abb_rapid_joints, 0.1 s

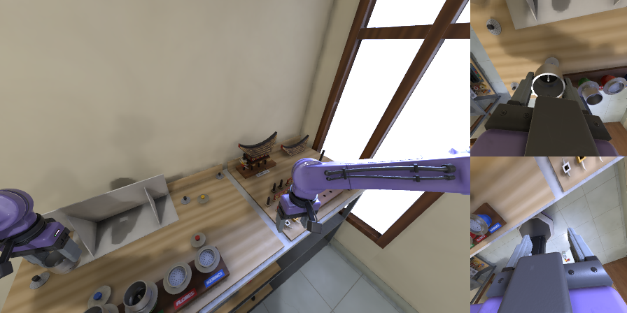R joints 164 41 18 129 -33 -70 63, 391 -242 245, 0 0 -100, 0 -100 0, 74. L joints 151 87 35 114 -47 -116 66, 419 418 231, 0 1 -100, 2 -100 -1, 59. Torso joints 763. Base. Camera 137 -15 715, 80 -14 -58, -18 -98 0
T_ROB_R: MoveAbsJ [164.4,40.9,18.0,128.9,-33.2,-70.1,62.8], vmax, fine, tool0;
T_ROB_R: g_MoveTo 73.7;
T_ROB_L: MoveAbsJ [151.1,87.5,34.6,114.2,-47.4,-115.8,65.6], vmax, fine, tool0;
T_ROB_L: g_MoveTo 58.6;
Set_torso [762.7];
Set_base [0.0,0.0,0.0];

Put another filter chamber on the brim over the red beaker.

T_ROB_R: MoveAbsJ [164.5,40.9,17.9,128.9,-33.2,-70.1,62.8], vmax, fine, tool0;
T_ROB_L: MoveAbsJ [148.2,80.7,36.5,122.9,-46.0,-108.6,74.2], vmax, fine, tool0;
T_ROB_L: g_MoveTo 45.6;
